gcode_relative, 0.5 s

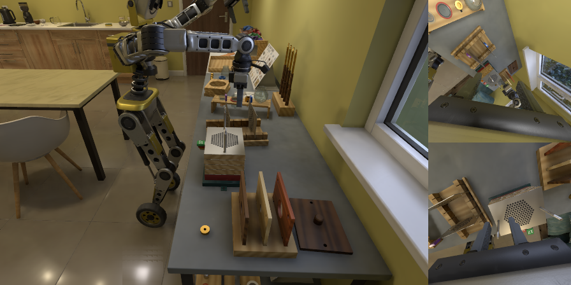R 530 -335 287, 0 0 -100, -1 -100 0, 38. L 497 56 547, 33 -48 -82, 67 -49 56, 75. Base. Camera 549 -1188 653, -12 83 -55, 99 14 0

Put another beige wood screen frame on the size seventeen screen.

T1 G91 G1 X0.8 Y0.7 Z-0.2
T2 G91 G1 X0.1 Y0.9 Z-0.1
M100 (base) 0.0 0.0 17.0
